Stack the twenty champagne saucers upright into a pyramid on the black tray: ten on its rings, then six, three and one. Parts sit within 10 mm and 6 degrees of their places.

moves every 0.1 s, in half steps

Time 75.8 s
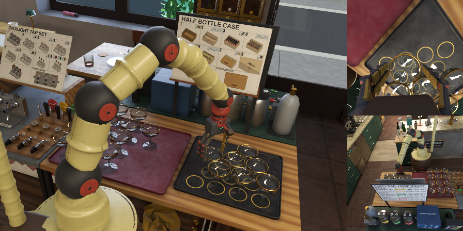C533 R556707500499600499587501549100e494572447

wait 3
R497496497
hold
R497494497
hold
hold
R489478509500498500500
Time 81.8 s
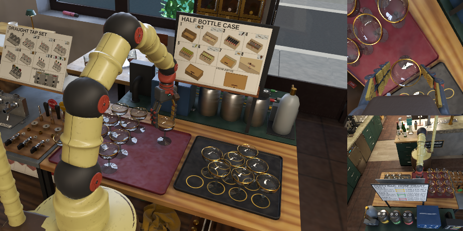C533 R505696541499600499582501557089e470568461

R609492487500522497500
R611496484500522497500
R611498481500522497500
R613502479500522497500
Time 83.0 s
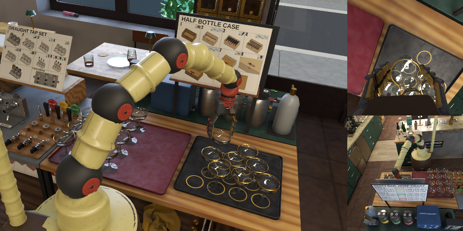C533 R570701527499600499599501514089e503583461

R531506461501512499500
R513502477501506499500
hold
hold
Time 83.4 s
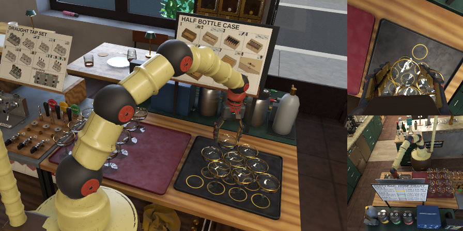C533 R574702522499600500600501508089e505584459

hold
hold
hold
R496494496
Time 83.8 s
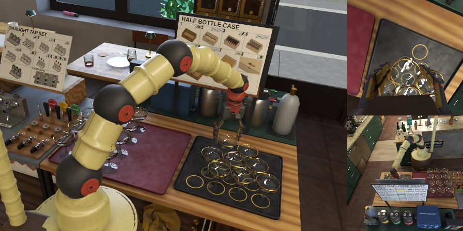C533 R574702522499600500600501508089e505584459

R494492495
R494494497
hold
hold
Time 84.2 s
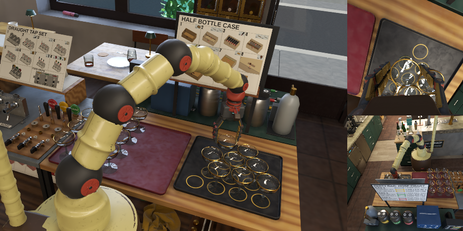C533 R574702522499600500600501508089e505584459

R499494499
R497500494
R497510489
R498518484
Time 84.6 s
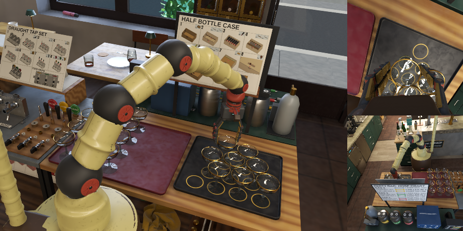C533 R574703521499600500600501508089e505584458

R500514489
R498508493
R497504494
R497502497
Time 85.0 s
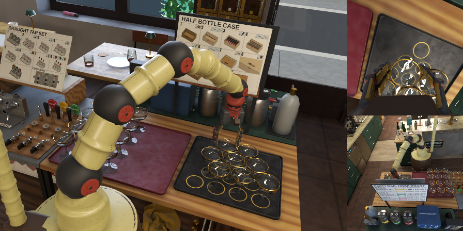C533 R574707519499600500600501508089e506585458

hold
hold
R499498499500500500514
R499498499500500500509
hold
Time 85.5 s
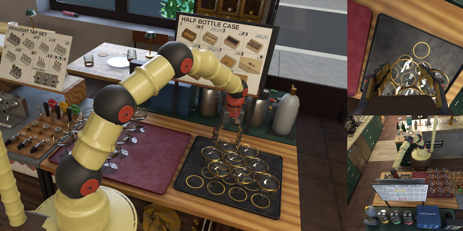C533 R574707519499600499600501508089e506585459

hold
hold
hold
hold
hold
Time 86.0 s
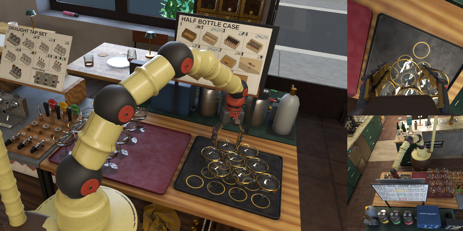C533 R574707519499600499600501508098e506585458

R493478510500508500500
R487460523500514500512
R469448534501518499500
R449452537500522500500
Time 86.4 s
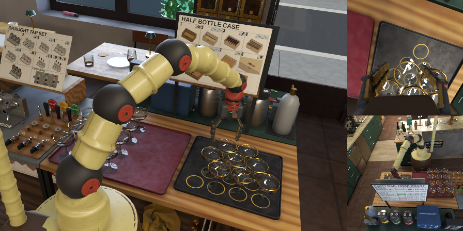C533 R571701524499600500600501500098e503583459

R432460540500526500500
R421470544500530500500
R410480547500530500500
R404486550500530500500
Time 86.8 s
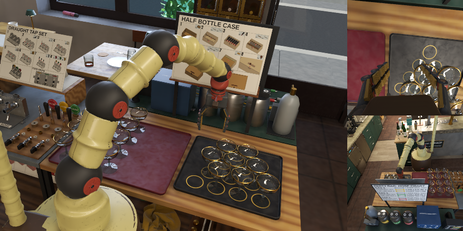C533 R555695533500600500598500479098e494578462

R398492550500532500500
R395494550501532501500
R395496550501532501500
R397498549500532503500
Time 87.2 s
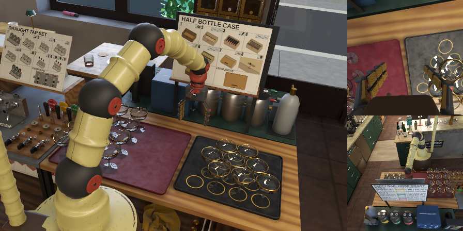C533 R534694544501600500590499456110e483575465

R397502549500534503500
R396504550501534501500
R395504550501532501500
R395502550501532501500
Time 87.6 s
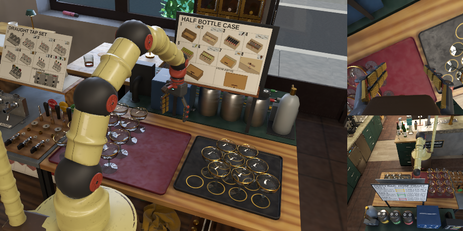C533 R512696555500600499576499435110e474575470

R397504549501532501500
R398506547501532501500
R402508546501530501500
R407506547501528501500
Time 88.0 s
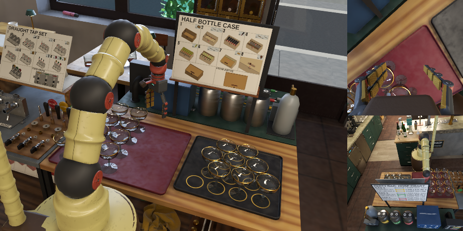C533 R490697565501600499559499419110e464577476

R414508542501528501500
R422510536501526501500
R439510527501522501500
R457508520501516501500
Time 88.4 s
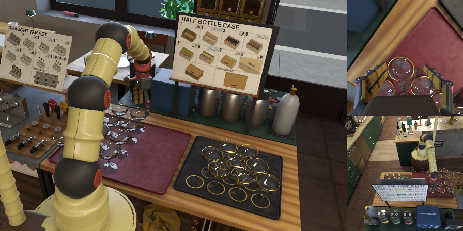C533 R473700573501600499542499409110e457581482

R478502509501508501500
hold
hold
R501496499
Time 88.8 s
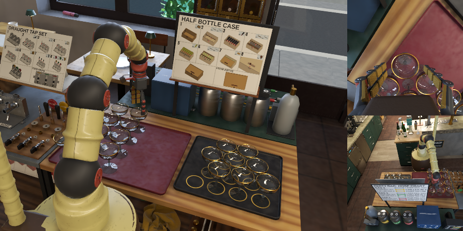C533 R470701575500600499539499408110e456582483

R501500499
R500512497
R500524494500502500490
R498526493
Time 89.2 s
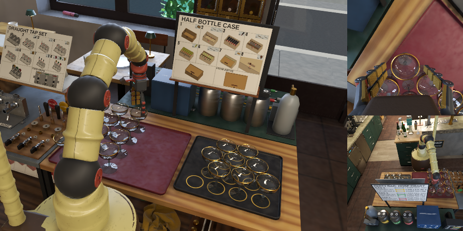C533 R470703575500600499539499408110e456583484

R500518494500500500479
R501508496
R501502496
R501498499501500501500
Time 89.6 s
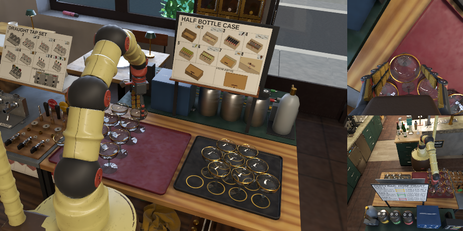C533 R470707575500600499538499408098e456584484

R501496499
hold
R501496496500500500494
hold
hold
